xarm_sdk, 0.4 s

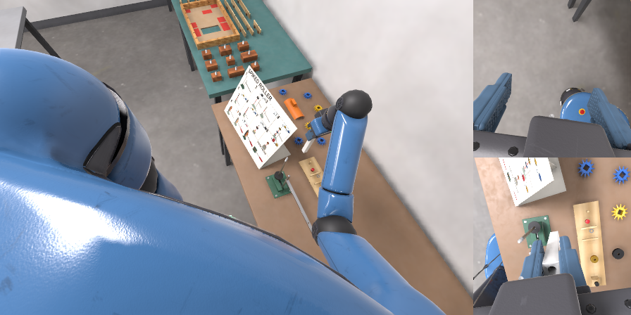R 562 9 1137, 17 20 -96, 78 -63 0, 19. L 182 517 1056, 40 15 -91, 34 -94 0, 94. Base. Camera 85 32 1747, 39 23 -89, 51 -86 0
right.set_servo_cartesian([562.3, 8.7, 1137.1, 179.8, -15.2, 51.2])
right.set_gripper_position(176)
left.set_servo_cartesian([182.4, 517.2, 1056.3, -179.9, -24.9, 20.1])
left.set_gripper_position(850)
base.move(0.0, 0.0, 0.0)

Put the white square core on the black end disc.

right.set_servo_cartesian([514.7, 46.1, 1138.4, 180.1, -15.4, 49.7])
right.set_gripper_position(113)
left.set_servo_cartesian([182.4, 517.2, 1056.6, -179.9, -24.9, 20.1])
base.move(0.0, -0.2, 0.0)
